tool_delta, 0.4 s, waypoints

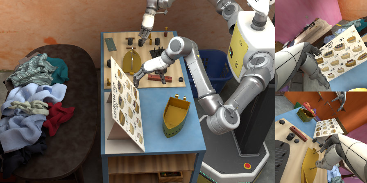R 83 1281 1711, -25 96 -12, -15 -16 -98, 21, tips 14 25 134, 16 76 135, 6 47 81, -11 44 72. L 94 1100 1165, 0 100 0, 100 0 8, 104, tips 9 10 133, 25 -112 135, 7 -113 135, -11 -113 131. Base. Camera 1446, 2 71 71, 100 -3 0

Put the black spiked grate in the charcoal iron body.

R604414544513529460501t500500500i500500500m500500500r501500500 L500500500 B500500500
